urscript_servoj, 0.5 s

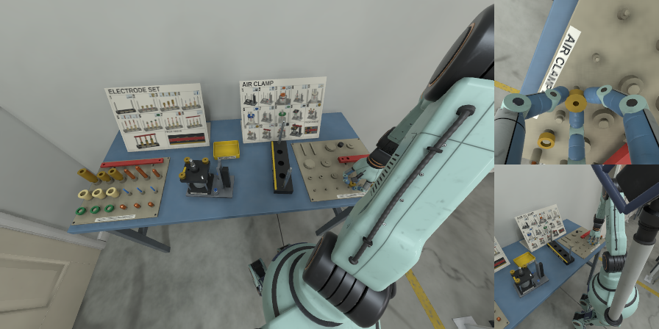R joints 63 25 122 13 31 -55, 169 -369 905, 0 0 -100, 94 -34 0, 19, tips 0 -19 146, 15 10 146, -14 8 146. Torso joints 280. Base. Head -24 54. Camera 39 180 1520, 53 -24 -81, -41 -91 0
servoj([1.1017, 0.4345, 2.1238, 0.2356, 0.5379, -0.9545])
rq_move(221)
set_thumb([0.000, -0.019, 0.146])
set_index([0.015, 0.010, 0.146])
set_middle([-0.014, 0.008, 0.146])
set_torso([0.280])
set_base([0.000, 0.000, 0.0000])
set_head([-0.4194, 0.9485])

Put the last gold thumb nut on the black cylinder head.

servoj([1.0990, 0.3186, 2.1006, 0.1922, 0.6734, -0.8994])
rq_move(247)
set_thumb([0.000, -0.008, 0.142])
set_index([0.004, 0.001, 0.139])
set_middle([-0.001, 0.000, 0.138])
set_base([0.000, 0.000, 0.0003])
